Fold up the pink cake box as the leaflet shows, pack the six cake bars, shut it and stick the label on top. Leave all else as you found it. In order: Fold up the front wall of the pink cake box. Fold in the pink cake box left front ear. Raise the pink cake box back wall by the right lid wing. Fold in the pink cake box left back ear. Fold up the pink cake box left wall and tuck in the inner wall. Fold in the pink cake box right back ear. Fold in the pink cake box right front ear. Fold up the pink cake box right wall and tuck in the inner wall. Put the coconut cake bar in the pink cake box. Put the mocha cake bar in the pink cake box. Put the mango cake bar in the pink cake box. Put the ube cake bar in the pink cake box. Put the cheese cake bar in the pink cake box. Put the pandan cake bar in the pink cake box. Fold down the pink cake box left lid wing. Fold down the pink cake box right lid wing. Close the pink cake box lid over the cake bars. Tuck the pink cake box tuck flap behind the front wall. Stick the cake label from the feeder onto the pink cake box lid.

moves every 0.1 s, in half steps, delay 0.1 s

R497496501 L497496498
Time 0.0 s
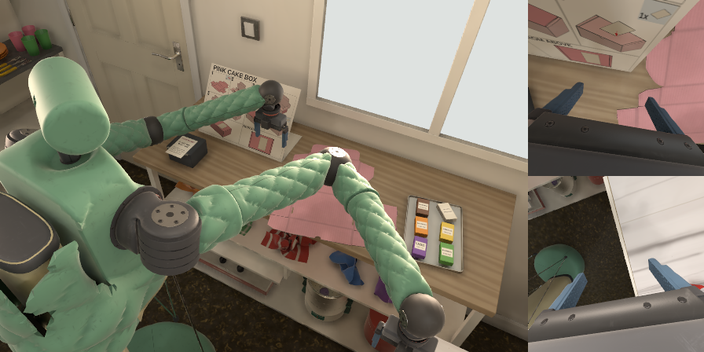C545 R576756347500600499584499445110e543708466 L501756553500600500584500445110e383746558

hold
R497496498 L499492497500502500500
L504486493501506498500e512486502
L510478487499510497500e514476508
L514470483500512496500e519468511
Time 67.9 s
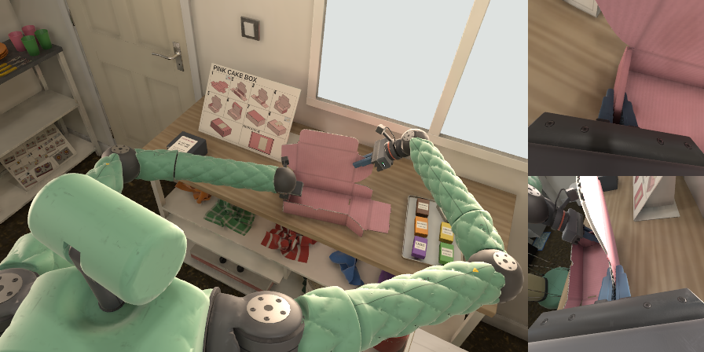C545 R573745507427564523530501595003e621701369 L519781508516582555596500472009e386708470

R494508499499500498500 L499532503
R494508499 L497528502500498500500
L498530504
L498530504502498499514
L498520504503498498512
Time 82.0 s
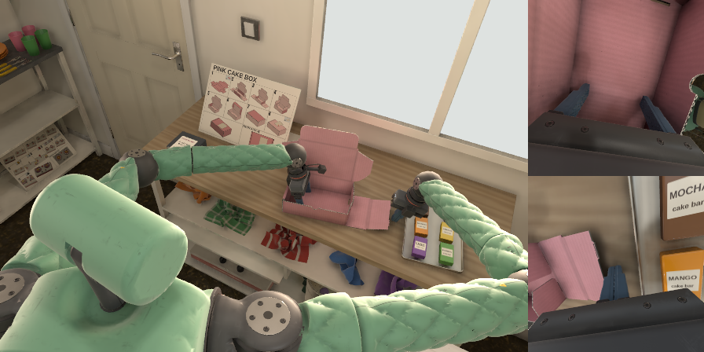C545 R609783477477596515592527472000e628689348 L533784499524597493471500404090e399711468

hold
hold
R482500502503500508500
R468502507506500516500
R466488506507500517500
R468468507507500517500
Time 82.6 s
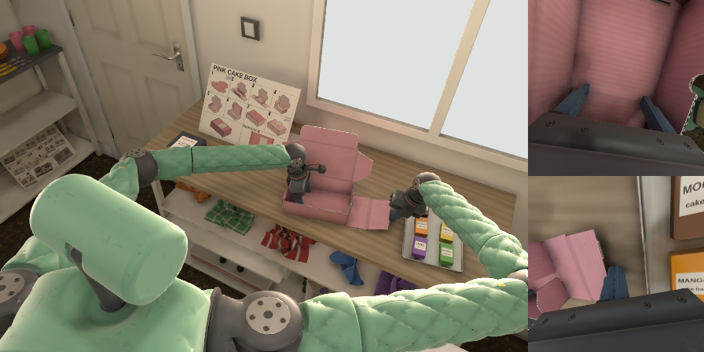C545 R605784478470594518590534473000e628689347 L533784499524597493471500404090e399711468

R459448511505500518500
R449438517505498518510
R443432523
R440432525502500503524
R438442527503504493500
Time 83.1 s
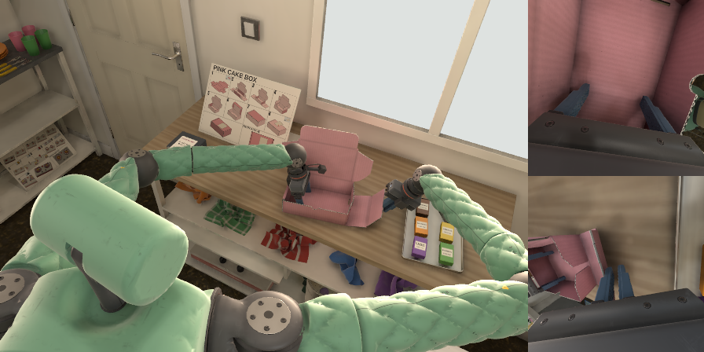C545 R594769482459589521585546475020e628688348 L533784499524597493471500404090e399711468

R440456525506506484513e496488529
R438468527508506483500
R438480527509506484511
R440496525509504482500
R444506525508504480509
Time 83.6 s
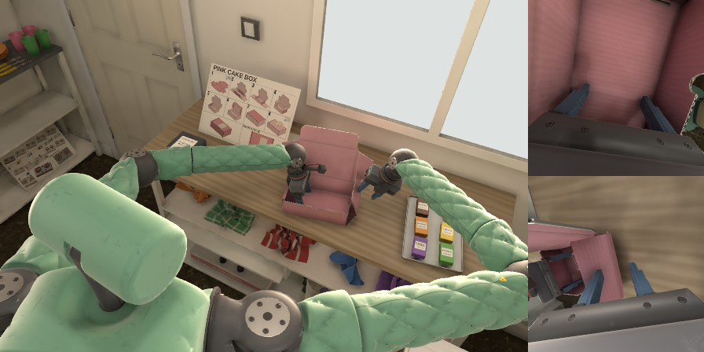C545 R577761489473592529590535473048e627686353 L533784499524597492471500404090e399711468

R451514520507504474500
R459520518504504471506
R463524513504504466500
R469528508503502465500e484504556
R481530503504500463500e484506552
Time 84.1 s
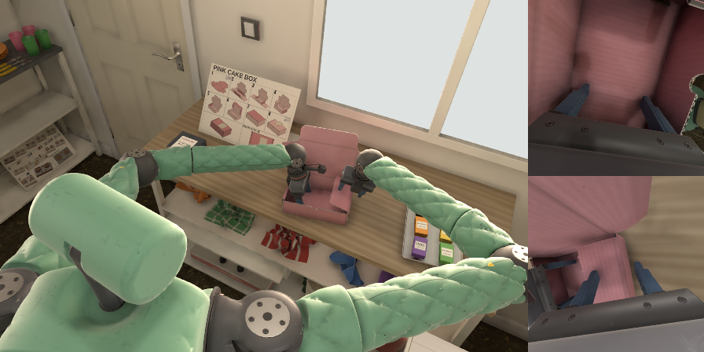C545 R568766494496594534595514471062e624687365 L533784499524597493471500404090e399711468

R493530500506500465490e486510543
R502532496507500474500e490514528
R508528497509500482482e494512516
R511528495510500486500
R508528494511498491485
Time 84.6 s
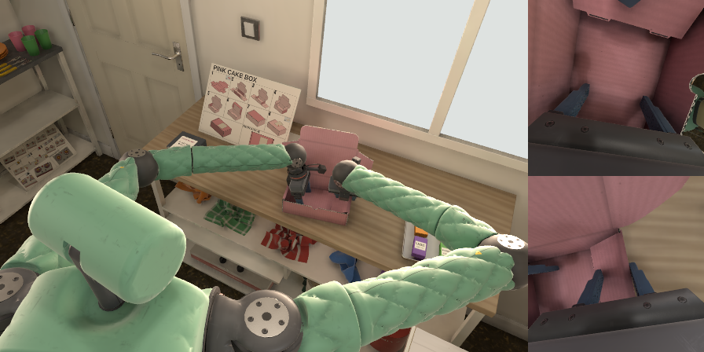C545 R568774494520589541595492471043e623688369 L533784499524597493471500404090e399711468

R511522495513498494500
R505516497512498497490
R505510497513500498488
R504508495514500503490
R506508494509500503490
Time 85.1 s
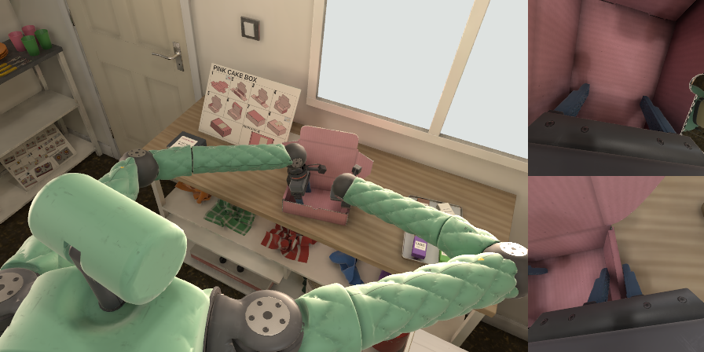C545 R570776493520583553596495472023e624690363 L533784499524597493471500404090e399711468

R507508493504500502490
R506508491499502503490
R503510491499502503490
R503512491498502501491
R503512491497502499492
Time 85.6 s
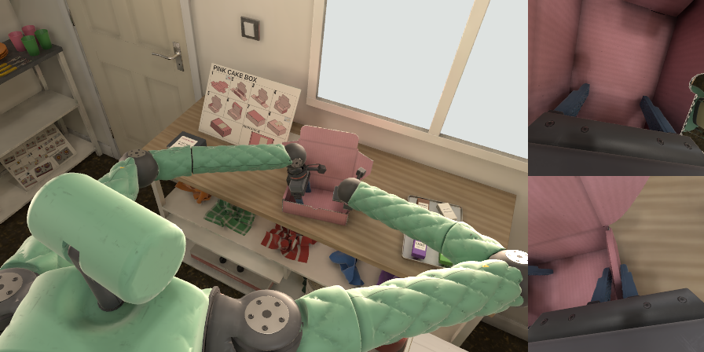C545 R571776493516581556596501472016e625691360 L533784499524597492471500404090e399711468

R502514492496500498492
R502514492495500496492
R502514492495500496493
R499512491496500498495
R496510493497500499495
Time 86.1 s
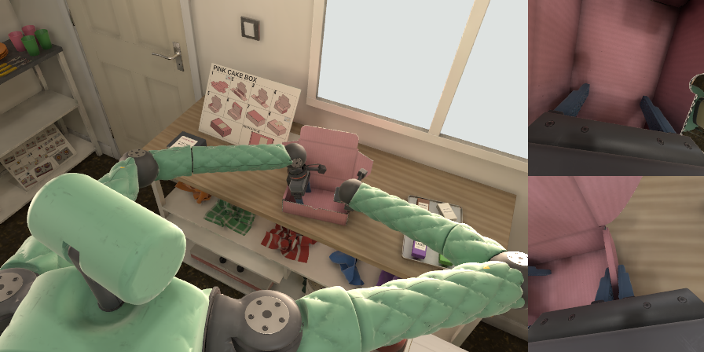C545 R572777493517581555596499471009e625691360 L533784499524597493471500404090e399711468

R496510493498500501495
R496510493497500502495
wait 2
R497512495498500501505
R497516495
R497524495
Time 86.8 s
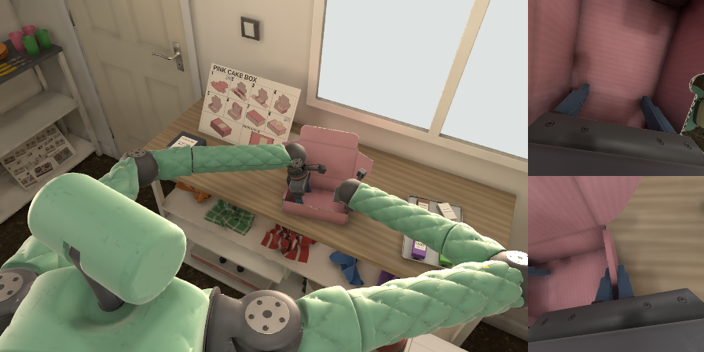C545 R572777493518581555596499471009e625691360 L533784499524597493471500404090e399711468

R495532496
R496532498
R497532499
R497530499
R497528499
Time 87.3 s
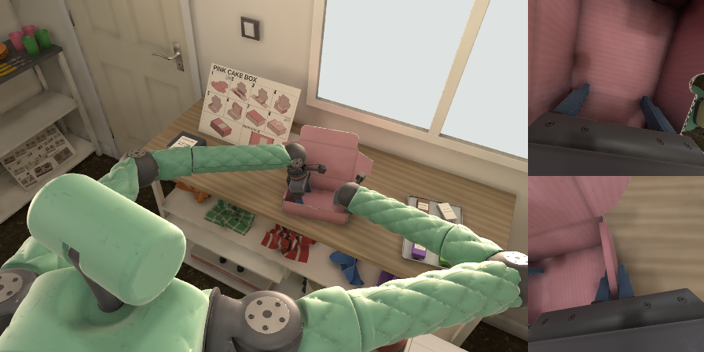C545 R572781492517582554596499471010e625692361 L533784499524597493471500404090e400711468

R497532499
R497530499503498501515
R498522501504498499512
R498510501504500499516
R499498503
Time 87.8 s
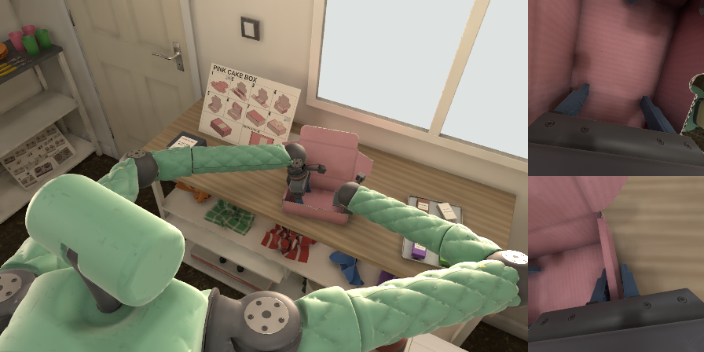C545 R571782492516584552596499471025e625692362 L533784499524597492471500404090e400711468

R498484501506500498500e499496503 L498516497
R495460496496500501500e501482504 L498500497
R492434488482502505500 L498478497499500498494
R492414481472502509500 L492440496498500494500
R498410475471500510506 L487404494496500491500e479470509
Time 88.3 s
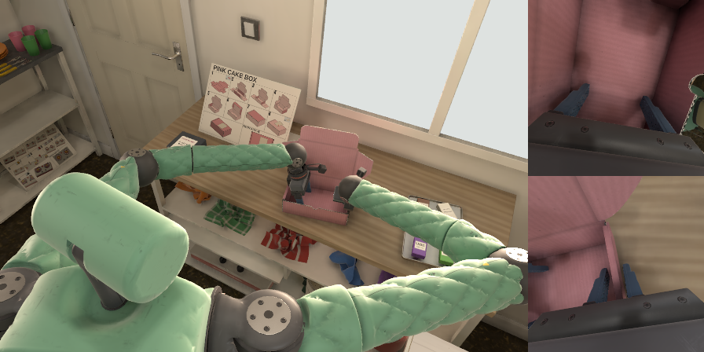C545 R571774491514588545596499471026e625687361 L533782499524597492471499404084e397709469

R526428471478500507500 L481390493495500489495e476464511
R557456470489500502506 L479394494495500489500
R573478468 L468408502493500490495
R578482472500500500506 L451414513493500490500
R574486477500496500500 L437426518493500490495e444488506
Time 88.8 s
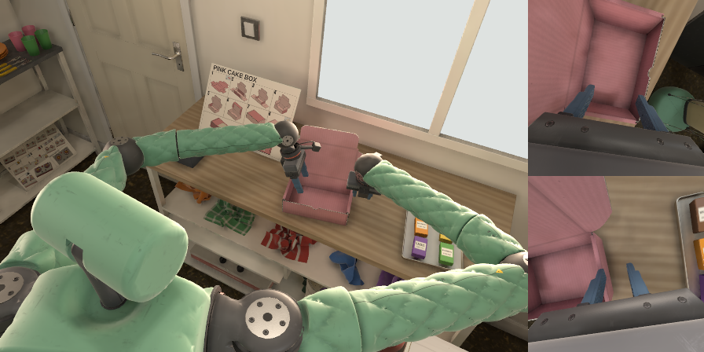C545 R583761484511594534596499471044e628684349 L527755499533594488471498404074e383700472

R573488480500488500506 L430432520493500490500e437490503
R578490484499466498500 L423430522495500489495e437490503
R577494490498444497506 L428430522495500489500
R582496493498432497500 L434432534493500490495
R580496497498428497505e501496504 L448440549493500490500
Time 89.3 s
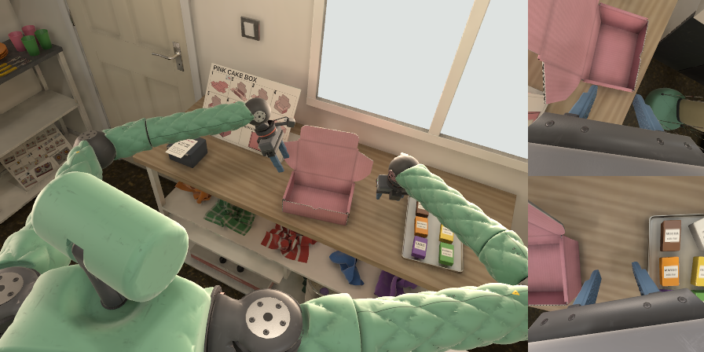C545 R606759481499594534600498507056e630683338 L507735506543589483471496404059e364696473

R577498500495430496500e498496523 L474458570493500490495
R577498504497430495506e497500535 L497470589493500490500
R578498501498430497500 L509482597494500492495
R578496498498430497506 L512482590496500491500
R579496496497430495500 L505486554498500494496
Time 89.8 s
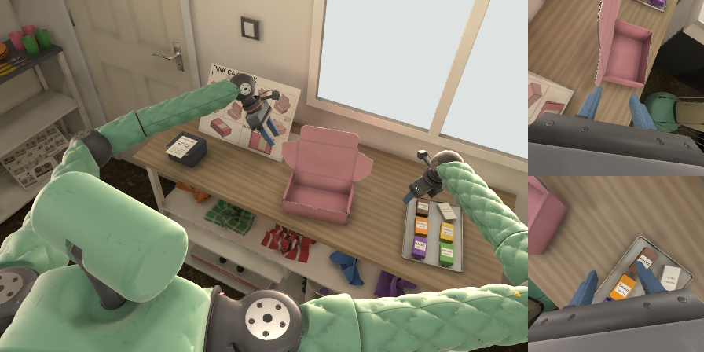C545 R625759481483595526579497561073e629683341 L505728527550584478471493405049e370696473

R577498497497428495506 L498492518
R574498496497428495500
R575504498497428495506e482508589
R574520499497428495500e478510601
R570534501498432497505
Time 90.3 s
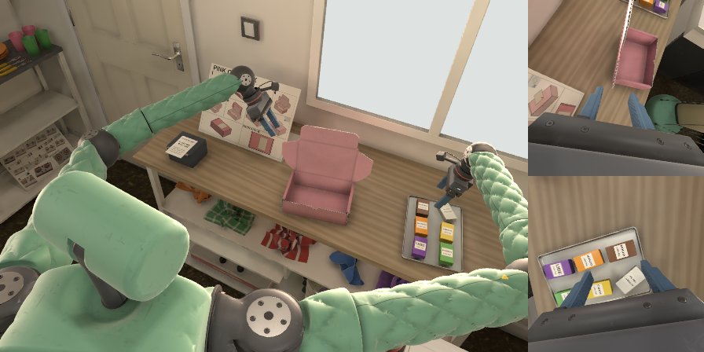C545 R646760481474596509525497597085e627684357 L505727532551583478470493405045e371696473

R555550500498448497500
R538556499498464497500
R519538497498482497500
hold
R497496495501500497500
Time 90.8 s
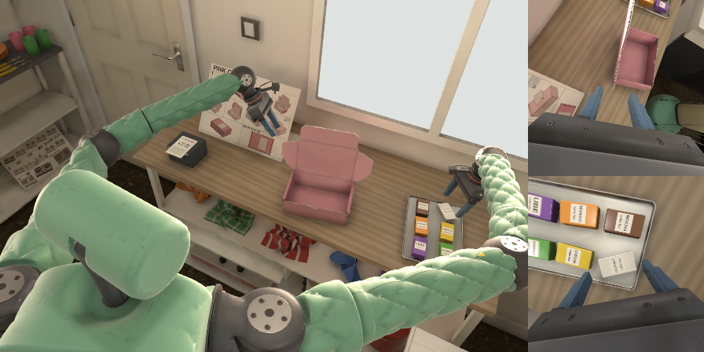C545 R658772481474597498490499599090e623688368 L506727532551583478470493405045e371696473

hold
hold
R499518503500498500500
R499536503500496500500
R498536501
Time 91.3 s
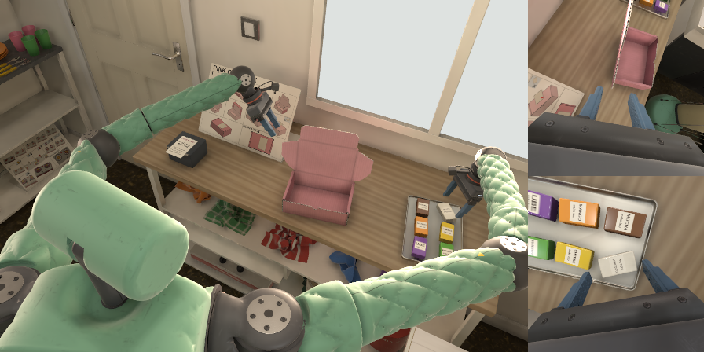C545 R658776482475597498488499599090e623690369 L505727532551583478471493405045e371696473

R498524497
R498514497
R498506497500500500479
hold
hold
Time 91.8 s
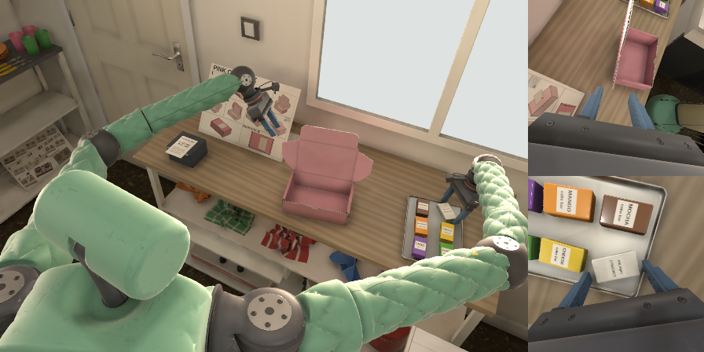C545 R658781481474597498488499599090e622692371 L506727531551583478471493405045e371696473

hold
hold
hold
R498494497
R498478497
R492458496e493490519
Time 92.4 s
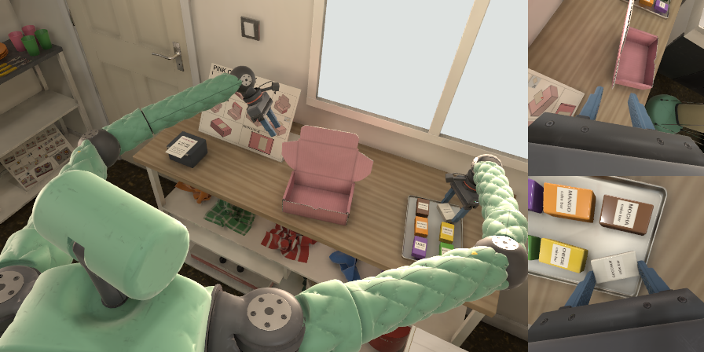C545 R658779481474597498488499599074e622692370 L506727532551583478471493405045e371696473

R472428480
R450406461
R436424425500506500500
R430462398500512500500
R429486382499522503500
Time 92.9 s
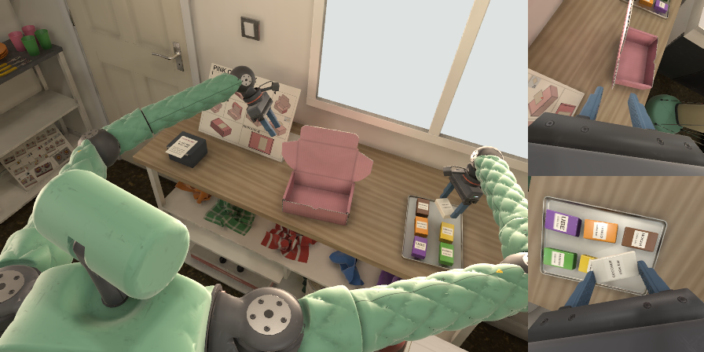C545 R644764464476597500494499600074e629684347 L505727531551583478470493405045e371696473

R428492377499534503500
R428494377499540503500
R426494378499540503500
R425494380499538503500e489492382
R425494379498538501500e484496381 Le522496500
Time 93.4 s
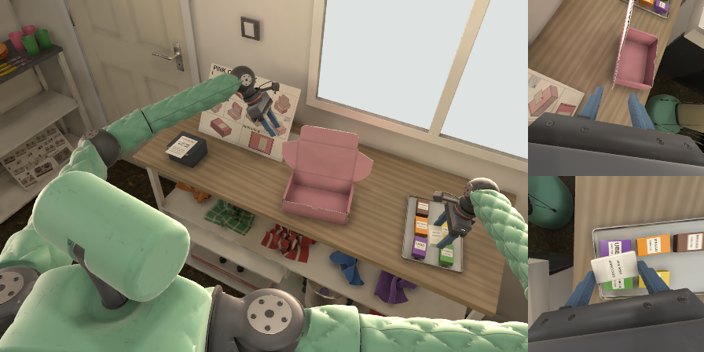C545 R628763436476597508525498597074e629681309 L505727532551583478471493405045e372696473

R425494377498540501500e477496378
R424492382499540503500e471490387
R409494395499540503500e470486400
R390490422498540501500e476490427
R375488468498540501500e492496477
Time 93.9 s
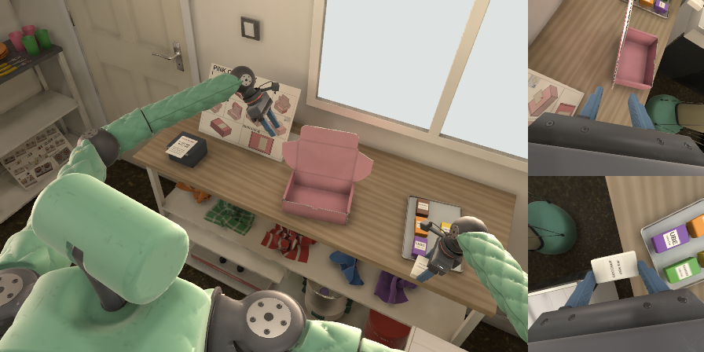C545 R602761408481597516562499579074e621678277 L505727531551583478471493405045e372695473

R371486516500540500500e512502528
R389490561498538501500
R417492596501538502500
R458492621501540502500
R493490627500540500500
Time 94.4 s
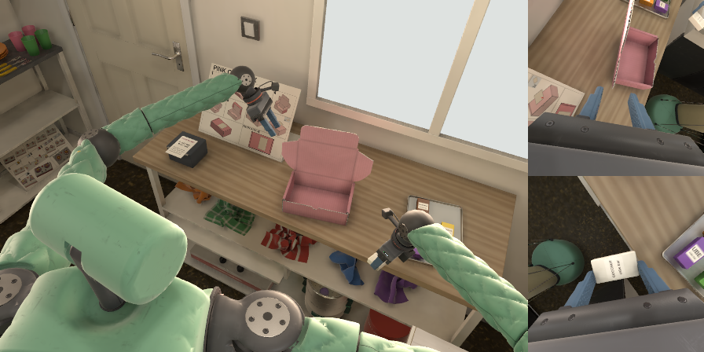C545 R581760430487597522586500551074e627680296 L506728532551583478470493405045e373695473

R513490628500538500500
R518490628502538499500
R520492631502540499500
R519494634502540499500e502512640
R509496636502540499500e495508645
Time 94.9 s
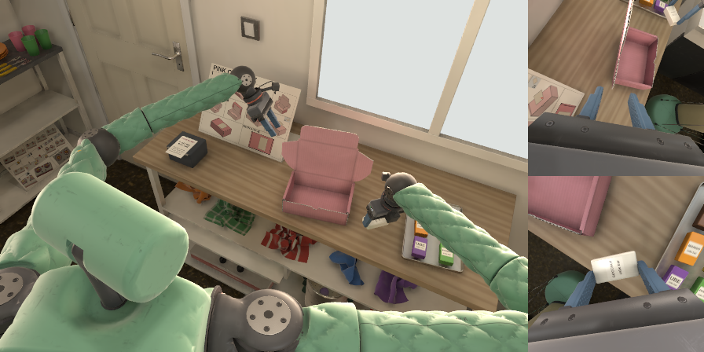C545 R586759462494597524598500521074e630683330 L506727532551583478471493405045e372695473

R490496634502540499500e486508649
R454496619501540497500e479508649
R419494599501538497500
R392494576502538499500
R378498559502538499500
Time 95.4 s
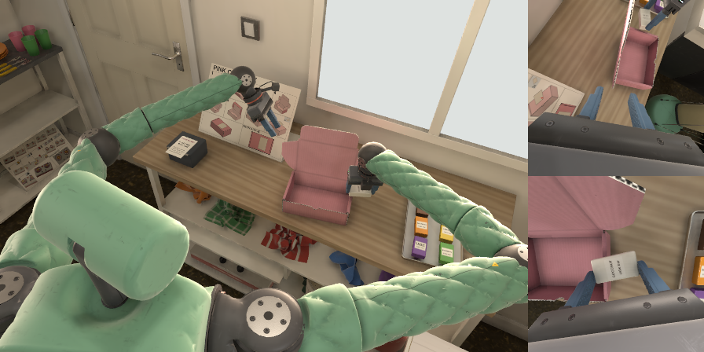C545 R568759494505597524598500481074e624684365 L506727532551583478470493405045e371695473

R374504553502528499500e454508626
R371506552500516500500
R374504553500508500500
R382504547
R423500529
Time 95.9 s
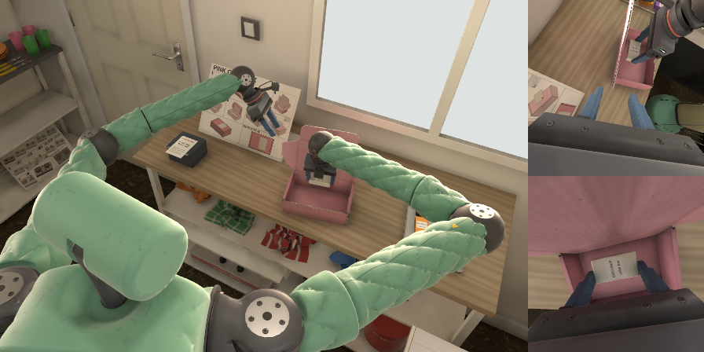C545 R538761506508597524595499470074e612687394 L506727532551583478470493405045e372695473

R472496509
hold
hold
hold
hold
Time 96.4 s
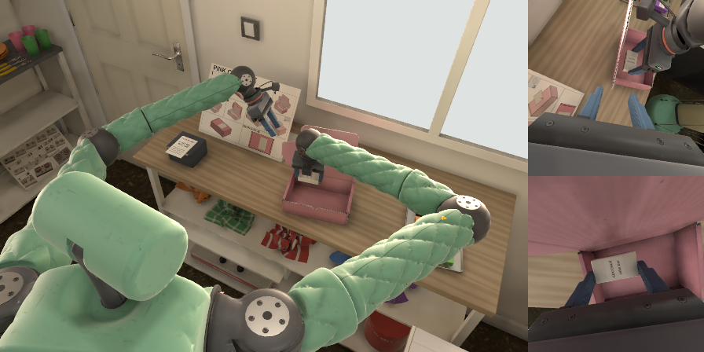C545 R535761507508597524595499470074e610687396 L506727531551583478471493405045e372695473

R499518503e492508513
R501540504e488516518
R502548506e488520518
R502548506
R501546502
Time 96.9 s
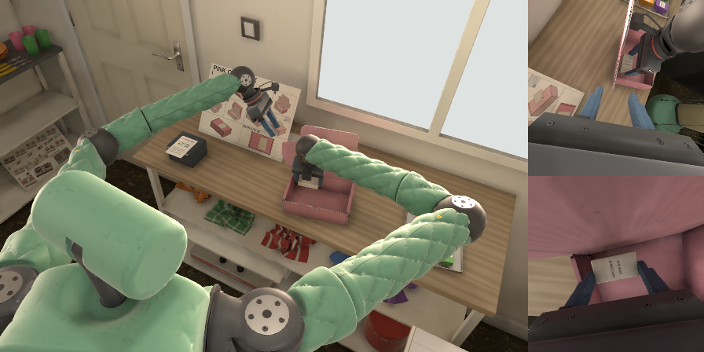C545 R535773509508597524595499470074e609690398 L506727532551583478471493405045e372695473

R499544498
R499536498
R498528501
R499514506
R499504506500500500514
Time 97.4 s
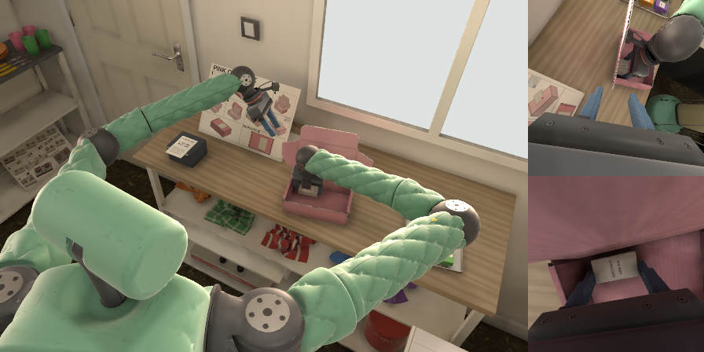C545 R536781510508597524595499470074e608695399 L506727532551583478471493405045e372695473

R499498503500500500507
hold
hold
R496492498
R496474498
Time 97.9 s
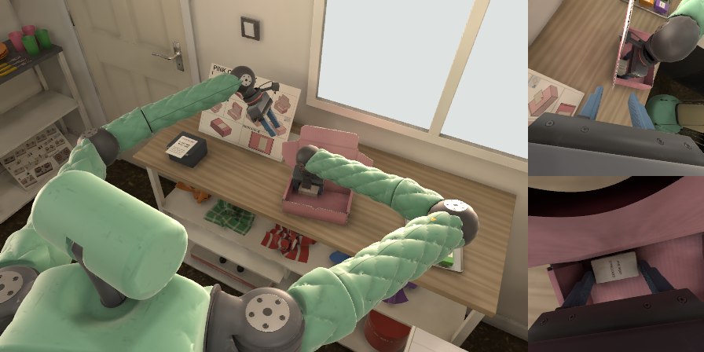C545 R536781511508597524595499470081e607695400 L506727532551583478471493405045e372695473

R498450494e497484507
R507416478e511466488
R522394461
R559414448
R595448441500498500500
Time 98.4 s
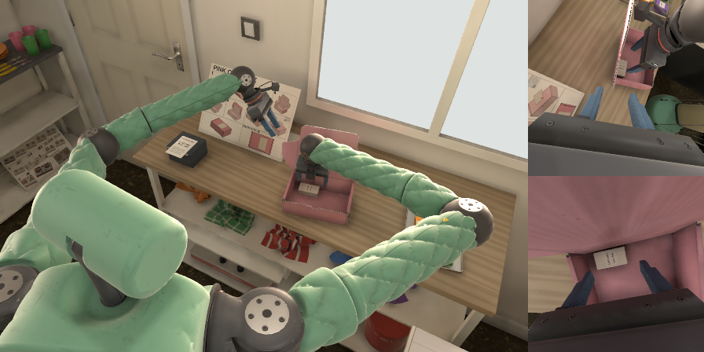C545 R542762504508597524595499470081e614687390 L506727531551583478470493405045e372695473

R623476442500490500500e545488405
R628490444500478500505
R627494445500464500500
R624494441500454500500
R613494428500450500497
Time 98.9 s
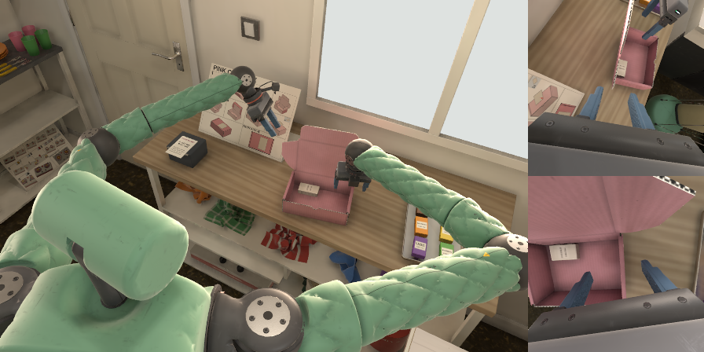C545 R578759488500597526600500499086e626684360 L506727532551583478471493405045e371695473

R601496409499448498500
R574498391499446498500
R550502380500448500500
R552504379500448500500
R563500400500448500500
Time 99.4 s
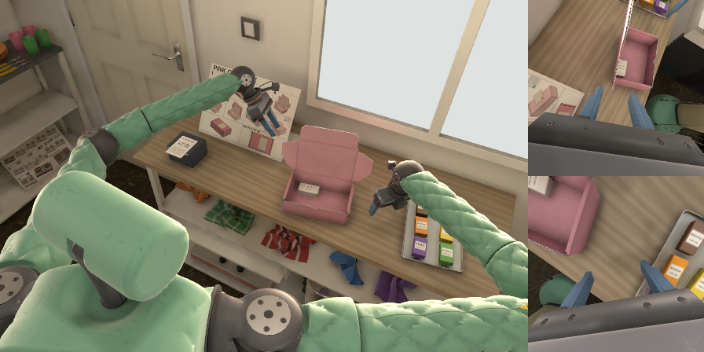C545 R595759462490597524591499541083e630683326 L506727531551583478471493405045e371695473

R588498459500446500500
R603498525500448500505
R597500577499448498500
R586504601499448498500e497510636
R576506608499448498497e489510654
